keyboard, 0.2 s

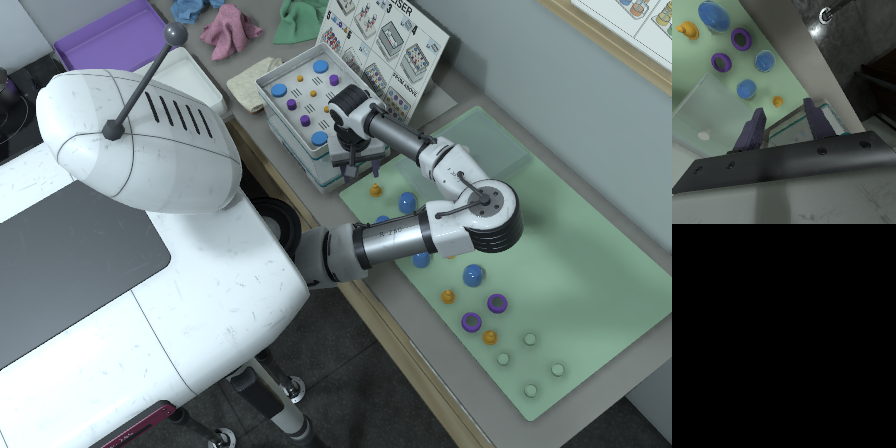R -80 1080 744, 0 100 1, -99 0 -14, 53. Base. Camera 1261, -11 86 50, 99 12 0

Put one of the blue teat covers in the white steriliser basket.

> d23 f34 s23 e5
